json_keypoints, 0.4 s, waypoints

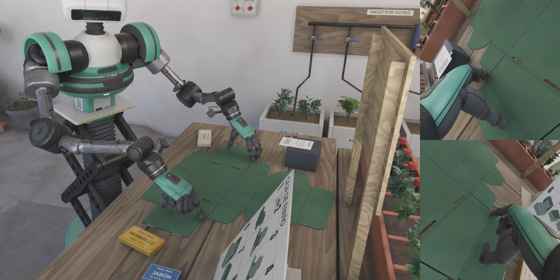R 663 -180 793, 1 0 -100, 93 36 1, 43, tips 16 17 106, 21 107 124, 6 44 74, -10 41 66, -22 39 59. L 567 242 800, -9 7 -99, -100 -2 9, 96, tips 15 12 123, 21 -106 124, 4 -106 125, -13 -107 122, -28 -104 102. Base. Camera 1288 -780 1406, -60 69 -41, 76 65 0
{"right": {"points": [662.3, -180.2, 913.4, 633.9, -191.0, 793.2, 692.5, -168.7, 793.7], "thumb": [16.1, 17.5, 106.5], "index": [21.1, 106.6, 123.9], "middle": [6.0, 43.8, 74.3], "ring": [-9.8, 40.5, 66.2], "little": [-21.5, 38.9, 59.5]}, "left": {"points": [578.0, 232.9, 919.5, 508.8, 240.5, 805.8, 624.3, 242.6, 794.9], "thumb": [15.4, 12.1, 123.1], "index": [20.9, -106.1, 124.1], "middle": [4.0, -106.4, 125.1], "ring": [-12.5, -106.9, 121.5], "little": [-28.1, -104.4, 102.2]}, "base": [0.0, 0.0, 0.000]}

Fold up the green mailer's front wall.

{"right": {"points": [635.5, -191.8, 912.4, 606.7, -200.9, 792.3, 664.6, -181.9, 792.4], "thumb": [15.7, 17.4, 106.6], "index": [20.9, 101.9, 125.1], "middle": [6.0, 43.7, 74.3], "ring": [-9.8, 40.6, 66.3], "little": [-20.9, 39.3, 59.2]}, "left": {"points": [572.2, 225.1, 919.0, 502.9, 236.0, 805.8, 617.9, 232.8, 794.1], "thumb": [15.3, 11.7, 122.6], "index": [21.1, -105.7, 124.2], "middle": [4.0, -106.2, 125.1]}, "base": [-0.1, 0.1, -0.001]}
